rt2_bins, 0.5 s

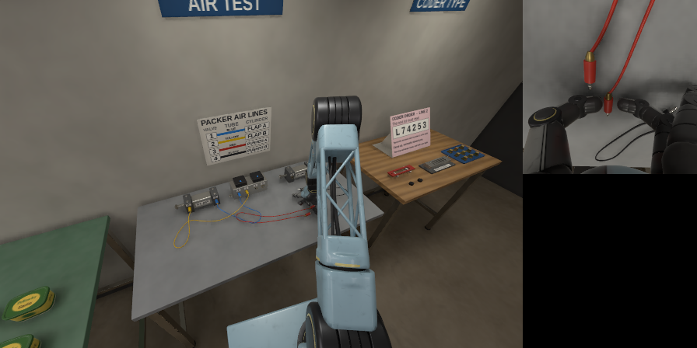R 680 -295 5, 10 -16 -98, 95 31 5, 22, tips 0 -24 158, 30 124 158, 0 22 160, -30 125 157. Base. Camera 22 181 915, 73 -19 -65, -26 -97 0

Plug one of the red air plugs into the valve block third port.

0 128 128 128 128 128 128 233 128 131 128 128 128 128 128 124 128 128 128 128 128 128 128
